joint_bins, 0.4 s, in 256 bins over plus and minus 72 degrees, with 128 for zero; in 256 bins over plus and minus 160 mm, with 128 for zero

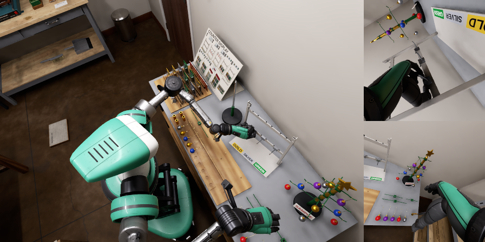R joints -2 128 36 95 114 -71 27, 506 -310 433, 0 0 -100, 100 0 0, 96, tips 15 -12 123, 21 106 124, 4 106 125, -13 107 122, -28 104 102. L joints 100 46 -113 104 -7 -51 26, 670 176 156, 83 51 -23, -52 85 1, 10, tips 18 -29 107, 18 -64 109, 7 -46 63, -10 -43 56, -22 -42 51. Torso joints 225. Base. Camera 354 -392 1301, -5 51 -86, 98 -12 -13

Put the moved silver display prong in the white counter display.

128 128 128 128 128 128 128 255 128 128 128 128 128 128 128 128 128 128 128 128 128 128 128 128 127 126 127 126 127 130 0 128 128 128 128 128 128 128 128 128 128 128 128 128 128 128 128 128 128 128
